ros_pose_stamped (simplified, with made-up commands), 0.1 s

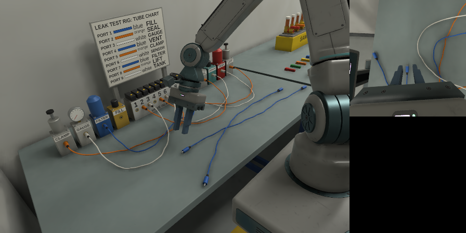R 421 143 947, -4 42 -91, 99 11 1, 26. Base. Camera -41 506 1353, 68 -51 -52, -65 -75 -12
pose: {position: {x: 0.4212, y: 0.1426, z: 0.9471}, orientation: {x: -0.652, y: -0.726, z: -0.147, w: 0.160}}
gripper: {position: 0.0263}
base: {forward: 0.0000, left: 0.0000, turn_left: 0.000}

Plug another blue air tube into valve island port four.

pose: {position: {x: 0.3872, y: 0.1534, z: 0.9480}, orientation: {x: -0.566, y: -0.796, z: -0.128, w: 0.176}}
base: {forward: 0.0002, left: 0.0000, turn_left: 0.000}
